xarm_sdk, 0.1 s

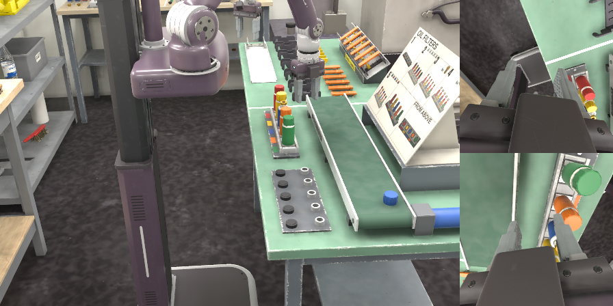R 398 55 1022, -1 0 -100, -95 -33 1, 49. L 244 477 1111, 0 0 -100, 84 -55 0, 57. Base. Camera 112 -1519 1683, 2 88 -47, 100 -4 -4
right.set_servo_cartesian([398.4, 55.1, 1022.3, 179.7, 0.3, -70.9])
right.set_gripper_position(443)
left.set_servo_cartesian([244.3, 476.7, 1111.1, -180.0, -0.2, 56.9])
left.set_gripper_position(512)
base.move(0.0, 0.0, 0.0)

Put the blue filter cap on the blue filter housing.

right.set_servo_cartesian([417.9, -6.5, 1017.5, 179.4, -0.2, -61.9])
left.set_servo_cartesian([244.4, 476.5, 1111.2, -179.9, -0.2, 56.9])
base.move(0.2, 0.0, 0.0)
